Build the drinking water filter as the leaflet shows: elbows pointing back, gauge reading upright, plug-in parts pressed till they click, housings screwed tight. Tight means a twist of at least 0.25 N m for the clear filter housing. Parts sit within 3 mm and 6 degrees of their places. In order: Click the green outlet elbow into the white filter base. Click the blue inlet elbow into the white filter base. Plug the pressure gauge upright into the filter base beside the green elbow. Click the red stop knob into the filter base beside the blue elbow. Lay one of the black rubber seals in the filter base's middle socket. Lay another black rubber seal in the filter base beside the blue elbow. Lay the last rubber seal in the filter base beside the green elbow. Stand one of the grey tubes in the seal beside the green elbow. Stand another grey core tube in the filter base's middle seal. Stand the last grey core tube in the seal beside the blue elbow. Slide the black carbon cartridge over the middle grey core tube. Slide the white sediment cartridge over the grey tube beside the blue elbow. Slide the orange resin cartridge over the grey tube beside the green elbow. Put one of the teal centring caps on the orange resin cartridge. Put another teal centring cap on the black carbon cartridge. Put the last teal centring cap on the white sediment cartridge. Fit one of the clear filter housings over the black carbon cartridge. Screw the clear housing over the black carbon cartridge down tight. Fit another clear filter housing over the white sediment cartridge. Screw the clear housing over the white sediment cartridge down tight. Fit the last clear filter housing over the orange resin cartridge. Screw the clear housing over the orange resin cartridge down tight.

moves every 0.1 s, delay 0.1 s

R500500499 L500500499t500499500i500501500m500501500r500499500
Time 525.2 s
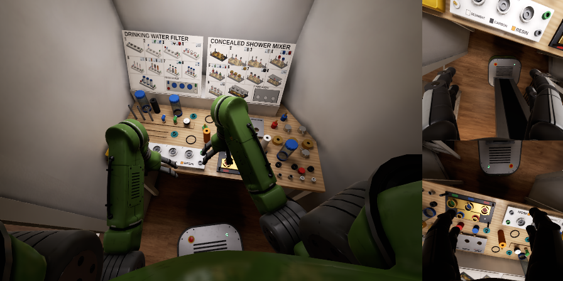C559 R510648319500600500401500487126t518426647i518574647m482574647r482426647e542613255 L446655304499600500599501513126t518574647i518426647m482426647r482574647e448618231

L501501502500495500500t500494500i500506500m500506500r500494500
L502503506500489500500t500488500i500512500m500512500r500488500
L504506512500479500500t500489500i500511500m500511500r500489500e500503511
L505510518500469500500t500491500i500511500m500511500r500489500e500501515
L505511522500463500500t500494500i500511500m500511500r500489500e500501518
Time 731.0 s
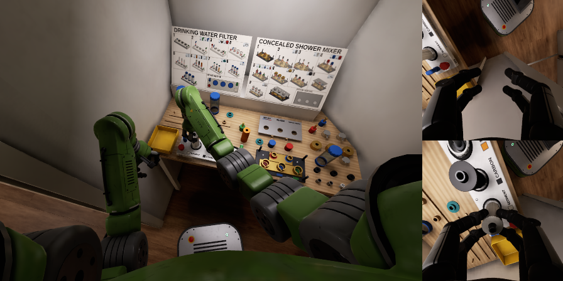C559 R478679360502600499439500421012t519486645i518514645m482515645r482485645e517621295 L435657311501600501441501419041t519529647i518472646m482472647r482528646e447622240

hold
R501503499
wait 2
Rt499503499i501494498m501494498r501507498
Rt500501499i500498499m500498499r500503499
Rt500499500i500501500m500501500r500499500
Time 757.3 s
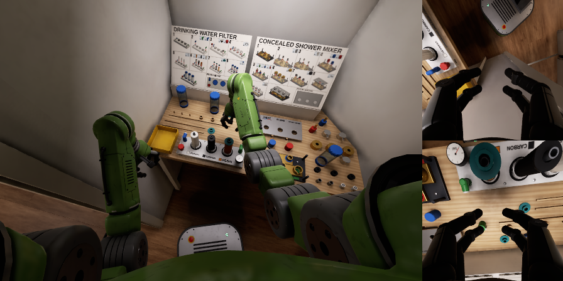C559 R524674373500600500405500531034t518475647i518525646m482525646r482475647e537624298 L435657311500600501441501419041t519529647i518472646m482472647r482528646e447621240

hold
B502500500
B510498500
B521497500
B531495500
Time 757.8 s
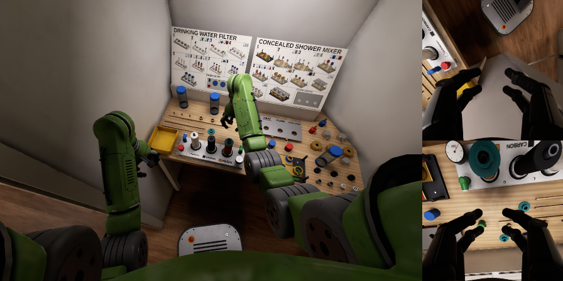C559 R524674374500600501405500531034t518475647i518525646m482525646r482475647e537624301 L435656312501600501441501419041t519529647i518472646m482472647r482528646e447621243

B540494500
B546492500
B550492500
B550492500
B548492500
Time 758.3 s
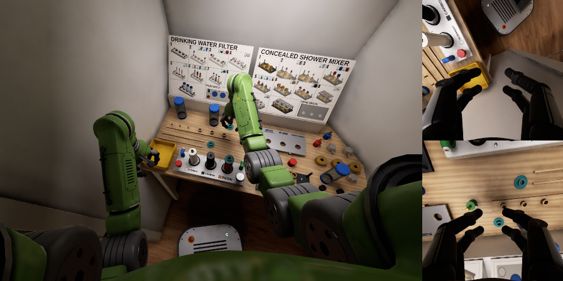C559 R524675373500600500405500531034t518475647i518525646m482525646r482475647e537624297 L435657311500600500441500419041t519529647i518472646m482472647r482528646e447621240

B543493500
B536494500
B527496500
B516497500
hold
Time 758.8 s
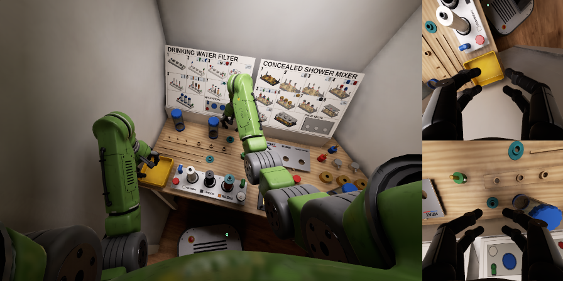C560 R524675372500600500405500531034t518475647i518525646m482525646r482475647e537624295 L435657310500600500441500419041t519529647i518472646m482472647r482528646e447621237

hold
hold
hold
hold
hold
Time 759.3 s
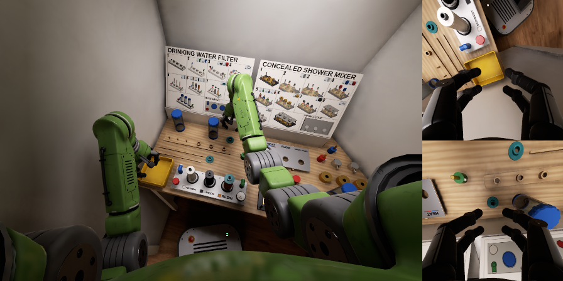C559 R524674374500600500405500531034t518475647i518525646m482525646r482475647e537624299 L435656312500600501441501419041t519529647i518472646m482472647r482528646e447621241

hold
hold
hold
R500503495
R501511494
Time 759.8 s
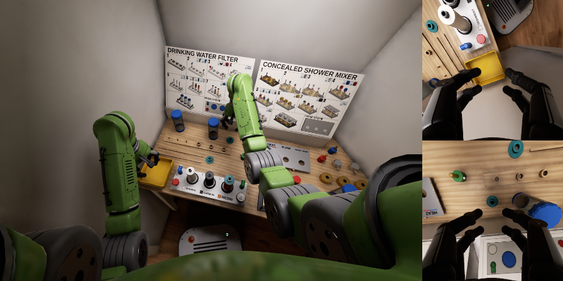C559 R524675373500600500405500531034t518475647i518525646m482525646r482475647e537625297 L435656311500600501441501419041t519529647i518472646m482472647r482528646e447621240

R501525495 L500500500
R502538498
R501543501
R501541501
R500530500
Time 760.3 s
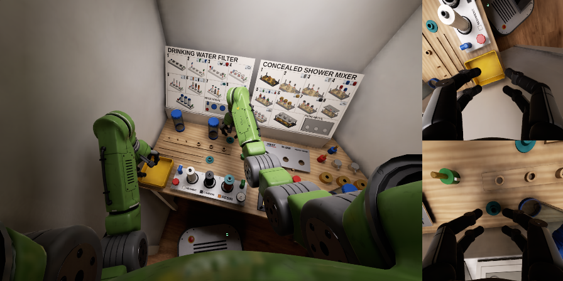C559 R525693372500600499405500531034t518475647i518525646m482525646r482475647e537628296 L435657311500600500441501419041t519529647i518472646m482472647r482528646e447621240

R500519498
R499508498
hold
R500500499
hold
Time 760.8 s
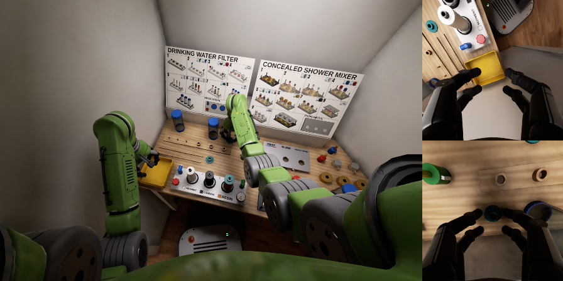C559 R524699372500600500405500531034t518475647i518525646m482525646r482475647e537629296 L435657311500600501441501419041t519529647i518472646m482472647r482528646e447621240

hold
hold
R500504499500500501500
R500509499
R501513499
R501513500
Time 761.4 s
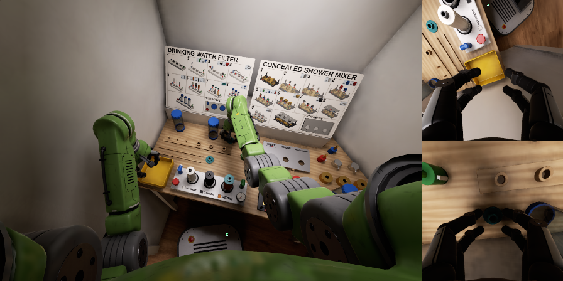C559 R524702372499600500405499531034t518475647i518525646m482525646r482475647e537629297 L435657311500600501441501419041t519529647i518472646m482472647r482528646e447621240

R500511499
R500508500
hold
hold
hold
hold
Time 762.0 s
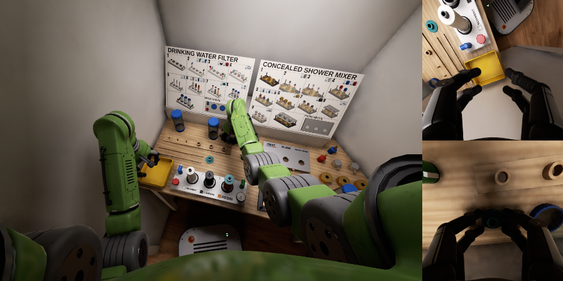C559 R524706372499600500405499531034t518475647i518525646m482525646r482475646e537628298 L435657311500600501441501419041t519529647i518472646m482472647r482528646e447621240

hold
Rt500506500i500495500m500495500r500505500
Rt500512500i500489500m500489500r500511500
Rt500512500i500488500m500489500r500512500
Rt500503499i500496499m500496499r500504499
R500496499t500507497i500491497m500491497r500509497
R500489499t500508497i500489496m500489496r500511496
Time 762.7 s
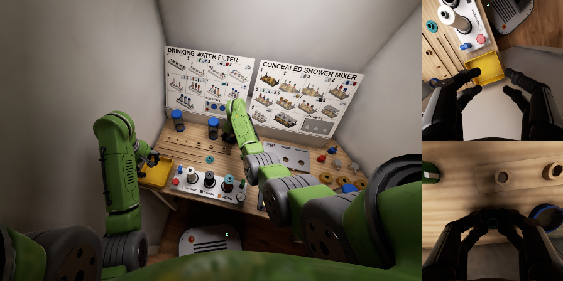C559 R524706373499600500405499531017t518484647i518517647m482517647r482483647e537628298 L435657311500600501441501419041t519529647i518472646m482472647r482528646e447621241

R501476499i500488496m500488496r500512496
R501464498t500508497i500486495m500487495r500514495
R498459492500497500500
R493460483499493500500t499509496
R488465473499488500500
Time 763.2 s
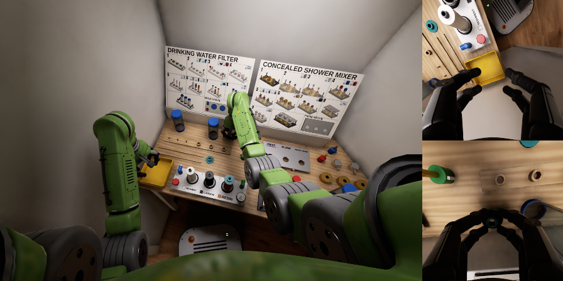C559 R524691370499600501404499528015t519486646i518517647m482515646r482483647e537630293 L435657311500600500441501419041t519529647i518472646m482472647r482528646e447621240

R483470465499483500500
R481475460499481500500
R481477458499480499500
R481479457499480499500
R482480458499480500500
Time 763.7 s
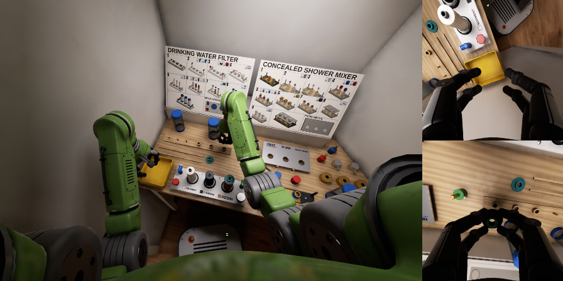C559 R515676351500600501400500497015t519486646i518516647m482515646r482484647e537633278 L435657311501600500441501419041t519529647i518472646m482472647r482528646e447621241

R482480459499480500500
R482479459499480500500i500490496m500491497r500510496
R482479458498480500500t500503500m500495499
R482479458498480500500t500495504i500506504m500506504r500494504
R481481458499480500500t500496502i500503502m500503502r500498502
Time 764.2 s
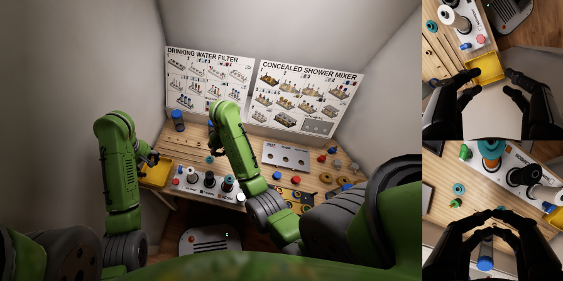C559 R506665330499600500408499462000t518493644i518506643m482506643r482493643e538629264 L435657311501600500441501419041t519529647i518472646m482472647r482528646e447621241

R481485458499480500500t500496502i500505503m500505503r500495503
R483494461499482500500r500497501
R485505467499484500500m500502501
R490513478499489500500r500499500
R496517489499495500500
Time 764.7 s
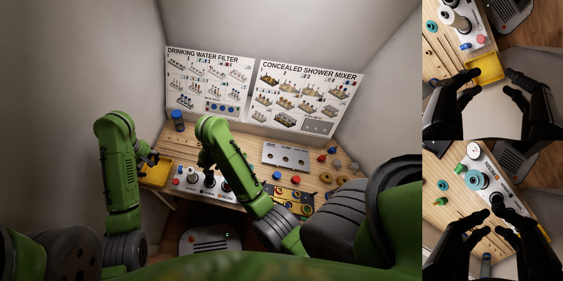C559 R497662312500600500424500435008t518488647i518512647m482512647r482488647e541628254 L435657312500600500441501419041t519529647i518472646m482472647r482528646e447621241

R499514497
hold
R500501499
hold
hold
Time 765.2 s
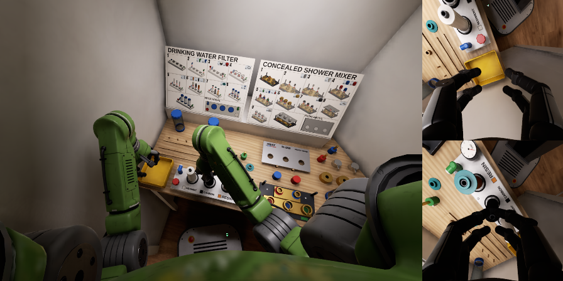C559 R497667310500600499426499433008t518488647i518512647m482512647r482488646e542631253 L435657312500600500441501419041t519529647i518472646m482472647r482528646e447621241

hold
R503493500t500495500i500506500m500506500r500495500
R508487503500501500500t500489500i500511500m500511500r500489500
R521488508500505500500t500488500i500512500m500512500r500488500
R535495513500508500500
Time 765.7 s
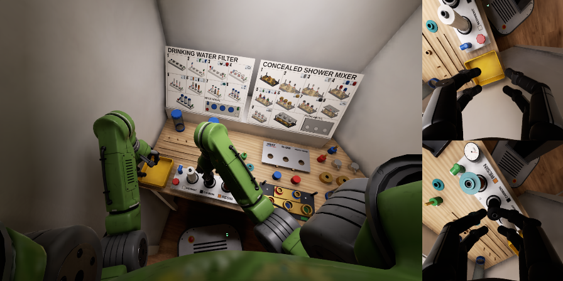C559 R501663312500600499424499435026t518478647i518521647m482521647r482479646e542628253 L435657312501600500441501419041t519529647i518472646m482472647r482528646e447621241

R544506518500510500500
R548516521500512499500m500502500
R549522521501512499500
R549525520501512499500
R548527519501511499500
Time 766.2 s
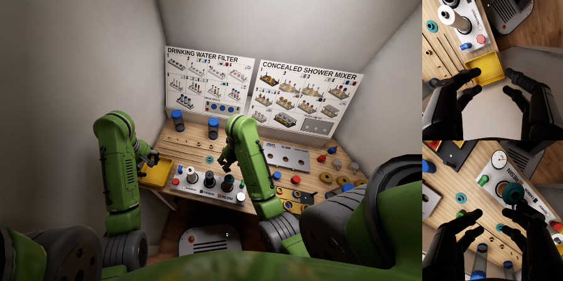C559 R525671323499600499412499452034t518475647i518525647m482525647r482475647e545633252 L435657312501600501441501419041t519529647i518472646m482472647r482528646e447621241

R546529519501511499500
R543531518501511499500
R539534517501510499500
R529538512501507499500
R518540507501504499500
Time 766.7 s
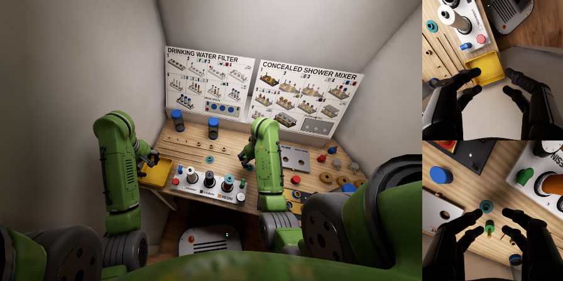C559 R546689332499600499405499468034t518475647i518525647m482525647r482475647e546639256 L435657312500600501441501419041t519529647i518472646m482472647r482528646e447621241

R508533503501502499500
R502522500
R500511499
hold
hold
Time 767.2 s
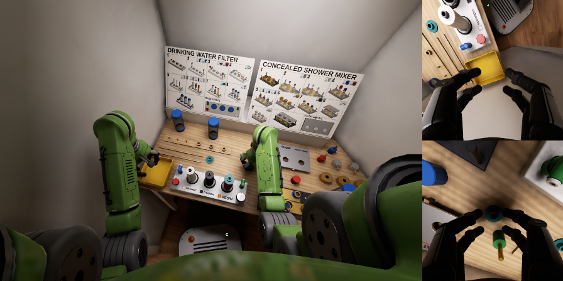C559 R548700333500600499405500470034t518475647i518525647m482525647r482475647e546641256 L435657311500600501441501419041t519529647i518472646m482472647r482528646e447621241

hold
hold
R499504498
R498508497
R498510498501501500500
R499510499
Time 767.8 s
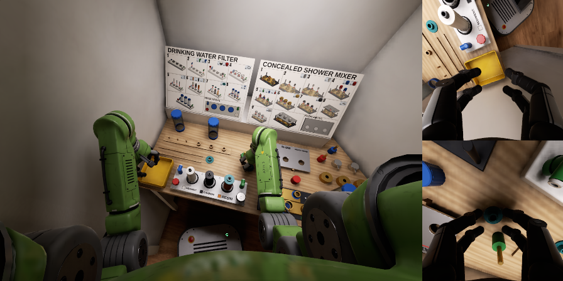C559 R547702332500600500405500470034t518475647i518525647m482525647r482475647e546641255 L435657311500600500441501419041t519529647i518472646m482472647r482528646e447621241

R499509499
R500507499
hold
hold
hold
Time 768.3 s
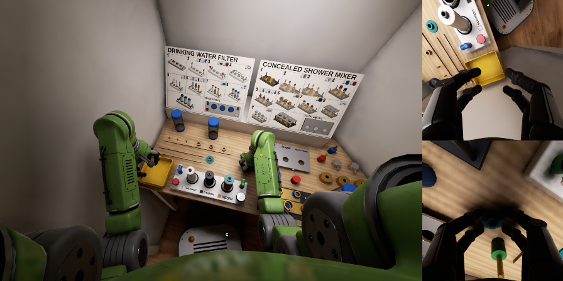C559 R547706332500600500404500471034t518475647i518525647m482525647r482475647e546642255 L435657311500600500441501419041t519529647i518472646m482472647r482528646e447621241

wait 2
Rt500506500i500494500m500494500r500505500
Rt500512500i500489500m500489500r500511500
Rt500511500i500488500m500488500r500512500
Rt500504499i500494499m500494499r500505499
Rt500506497i500490496m500489496r500510496
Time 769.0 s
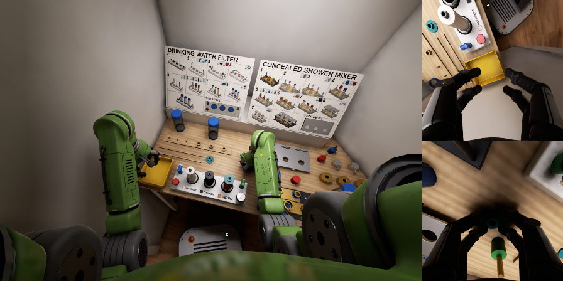C559 R547706332500600500404500471015t518485647i518516647m482517647r482482647e546642255 L435657312500600501441501419041t519529647i518472646m482472647r482528646e447621241

Rt500508496i500486494m500485494r500515494
hold
Rt500506498i500490496m500490496r500511496
Rm500489496r500512496
Rm500490496
R500500499
hold
hold
R500501500
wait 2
Rt500507497i500488495m500488495r500513495
Rt500508497i500487495m500487495r500515495
R500499499i500486494m500486494r500516494
R500493498
R500483499t499507497i500488495m500488495r500514495
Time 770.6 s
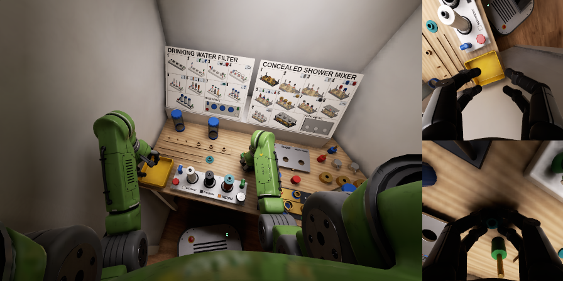C559 R547705332500600500404500471014t519486646i518516647m482516647r482482647e546642255 L435657312500600501441501419041t519529647i518472646m482472647r482528646e447621241

R499470499t499505498i500490496m500490496r500512496
R497460498500499500500t499506498
R488457494499495500500t499507497i500488495m500488495r500514495
R477458489499490500500t500508497i500487495m500487495r500515495
R466463484499486500500m500486494r500516494
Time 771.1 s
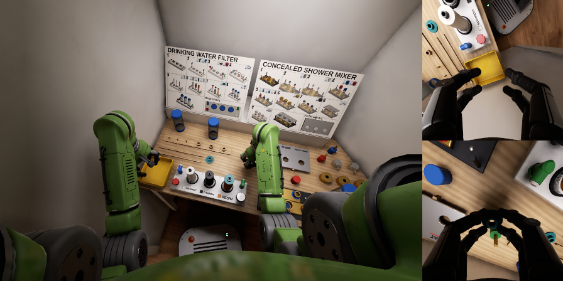C559 R544688331500600501406500466015t519485646i518516647m482516647r482482647e545639254 L435657311500600500441501419041t519529647i518472646m482472647r482528646e447621241

R459467482499484500500m500486495
R455470480499482500500
R453472479500482501500
R452471478500482501500
R452471479499481501500
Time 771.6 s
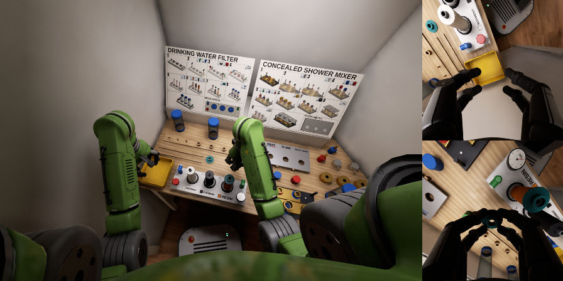C559 R522671321500600501420501440014t519486646i518516647m482516647r482482647e545633251 L435657312500600500441501419041t519529647i518472646m482472647r482528646e447621241

R453474479499481501500
R455480480499482501500
R462492483499484500500
R471505486499488500500
R483513491499493501500
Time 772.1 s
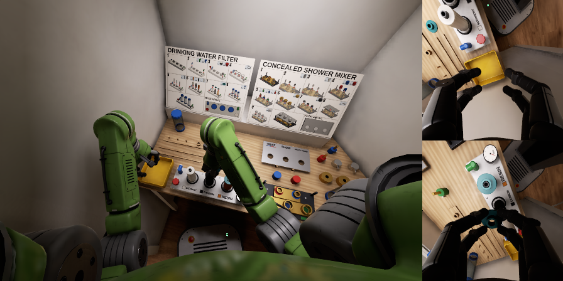C559 R499662312501600500443501418014t519486646i518516647m482516647r482482647e542628254 L435657312500600500441501419041t519529647i518472646m482472647r482528646e447621241

R494515496
R500510498t499507497i500488495m500488495r500514495
Rt499505498i500490496m500491496r500512496
hold
Re506478493
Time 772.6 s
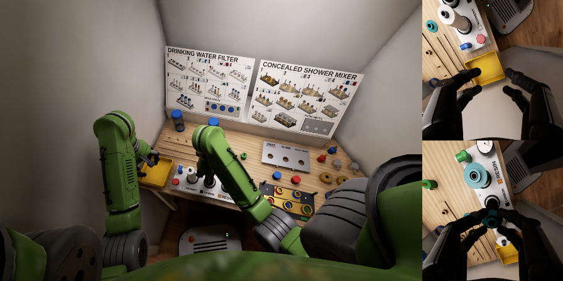C559 R496667310500600500446499416014t519486646i518516647m482516647r482481647e542631253 L435657312500600500441501419041t519529647i518472646m482472647r482528646e447621241

hold
hold
R500501499
R500502499
R500504498
R501506498e502501497
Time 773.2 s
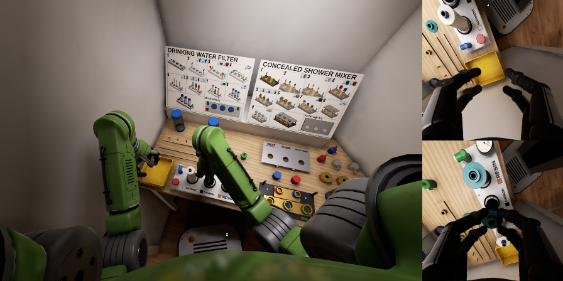C559 R496668310500600499446499416014t519486646i518516647m482516647r482481647e542632253 L435657312500600500441501419041t519529647i518472646m482472647r482528646e447621241

R501506499e502500497
R500504499e502499498
Re501500498
hold
hold
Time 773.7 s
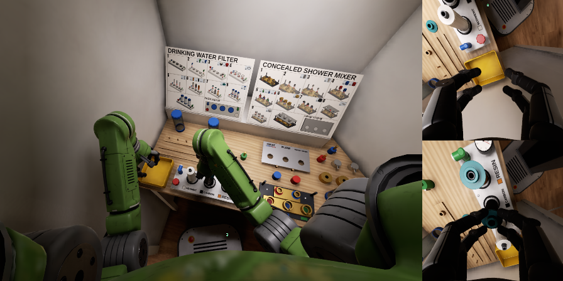C559 R496671310500600500446499416015t519486646i518516647m482516646r482481647e542632253 L435657312500600500441501419041t519529647i518472646m482472647r482528646e447622241

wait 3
R501501499502500500500
R501503498504500499500
R500504498
R500504499
R501503499
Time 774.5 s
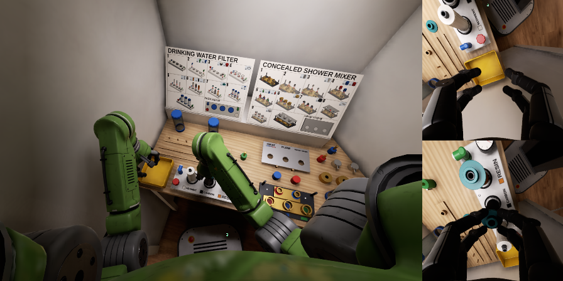C559 R496672310501600503446503416015t519485646i518516647m482516646r482481647e543633252 L435657312500600501441501419041t519529647i518472646m482472647r482528646e447622241

hold
Rt499507497i500489496m500489496r500513495
Ri500488495m500488495r500514494
Rt499509497i500486495m500486495r500516494
hold
Rt499508497i500487495m500487495 Lt500497500i500502500m500503500r500498500
Rt499504498i500492497m500492497r500510496 Li500503500m500504499r500497500
Rt499496499i500502499m500501499r500501498 Lt500494498i500509498m500510497r500491498
Rt499490500i500509500m500508500r500494499 Lt500499500i500501500m500501500r500499500
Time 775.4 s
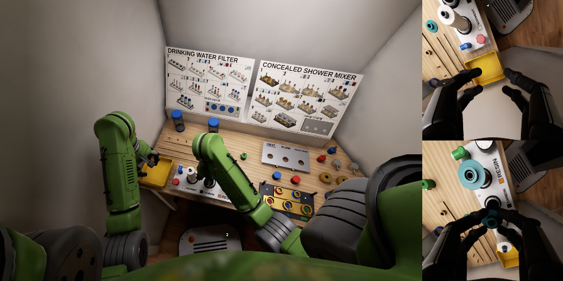C559 R496672310500600503446503416015t519485646i518516646m482516646r482481647e543633252 L435657312500600501441501419033t519525646i518475646m482477646r482524646e447622241

Rt499489501i500510501m500510501r500493500 Li500500501
Rt500493501i500508501m500508501 Lr500503501
Rr500497500
Ri500501500m500501500
R500498499
R500492499
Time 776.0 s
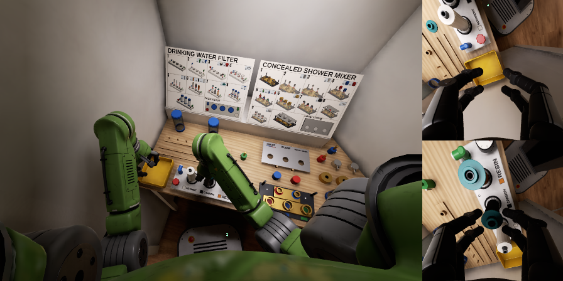C559 R496673310501600503446503416035t518475647i518525647m482525647r482475646e543633252 L435657312500600500441501419034t519525647i518475647m482475647r482525646e447622241

R502485500 L501500499500501500500
R509477505500503500500 L506502502500504500500
R518472511500506500500e499492502 L513505506500508500500e501499503
R530476519500510500500 L524510511500515500500
R539483527499514500500 L533515515500521500500
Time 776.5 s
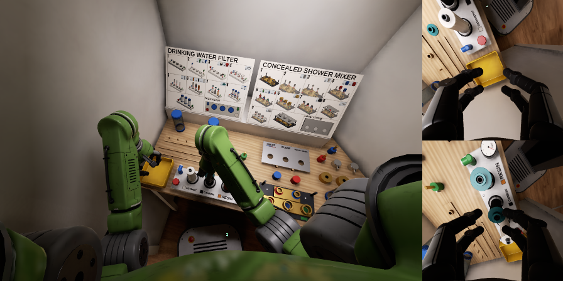C559 R502662313500600503441503419035t519475647i518525647m482525647r482475646e543629253 L439659314500600500434500425034t519525647i518475647m482475647r482525646e447622243

R546490530499516500500 L541518519501527500500
R548494531500516500500 L546520522501530500500
R547497531500516499500 L547520523501531499500
R546497531500516499500 L547520523501532499500
R546498531500516499500 L547520522501532499500
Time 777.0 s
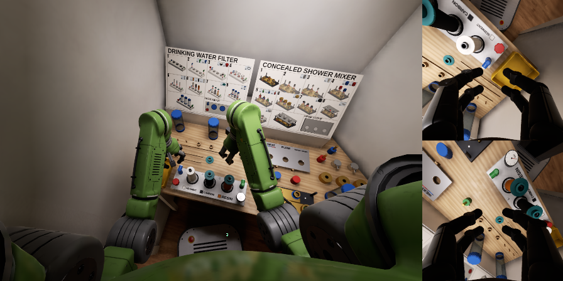C559 R525658329500600501421501439035t519475647i518525647m482525647r482475646e543625260 L461669325500600500406500467034t519525647i518475647m482475647r482525646e451627253

R547498531500516500500 L547520522501532499500
R547497531500516500500 L547521521501531499500
R546497531500516499500 L546522521501531499500
R545498530500516499500 L542526520501529499500
R544497530501516500500 L537530517501526498500
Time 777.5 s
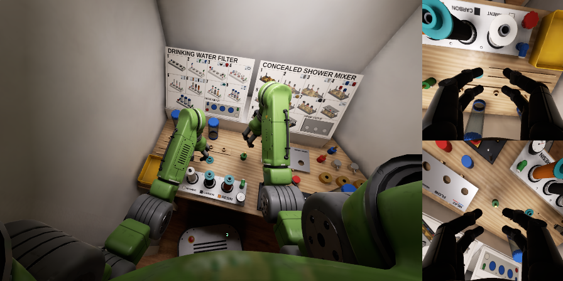C559 R549657346500600500406500465035t519475647i518525647m482525647r482475646e547623276 L485681337500600499403500523034t519525647i518475647m482475647r482525646e460628267

R539497527501514500500 L526536512501519498500
R533498522501512499500 L514539507502512499500
R524498515501509499500 L505532502
R515498509501506499500 L501521500
R507498504 L499510499501500499500
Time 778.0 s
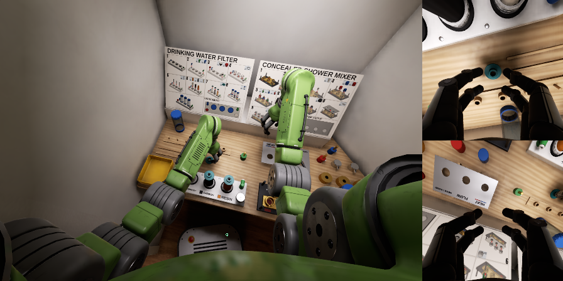C559 R567657357499600500401499486035t519475647i518525647m482525647r482475646e553621286 L495699342500600499411500546034t519525647i518475647m482475647r482525646e464629271

Re500480498 Le500492502
Re499480496
Re498480496
R499499499500501500500
hold
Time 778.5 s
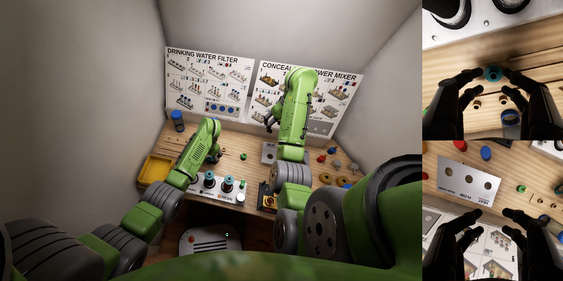C559 R568657359500600500401500487035t519475647i518525647m482525647r482475646e553622288 L495701342501600500411501546034t519525647i518475647m482475647r482525646e464628272

R499499499500500500500
hold
L499500499
L498503499
L498507499
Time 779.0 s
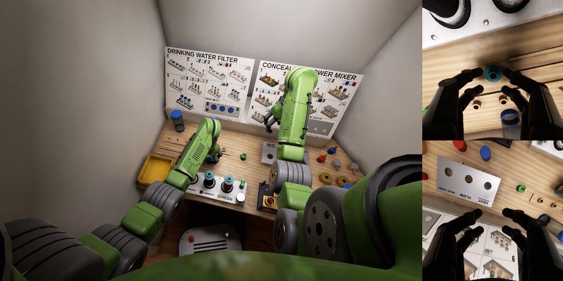C559 R568657359500600500401500488035t519475647i518525647m482525647r482475646e553621287 L495701342501600500411501546034t519525647i518475647m482475647r482525646e464628272

L499510499
L499511500
L499510499
L500506499
L500503498
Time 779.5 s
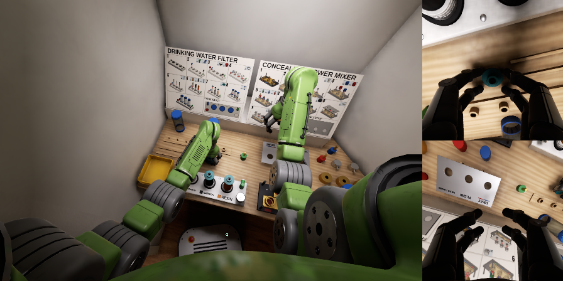C559 R568657359500600500401500488035t519475647i518525647m482525647r482475646e553621287 L495707342501600500411501546034t519525647i518475647m482475647r482525646e464628273

hold
hold
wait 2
Lt500495500i500506500m500506500r500495500
Lt500489500i500512500m500511500r500489500
Lt500488500i500512500m500512500r500488500
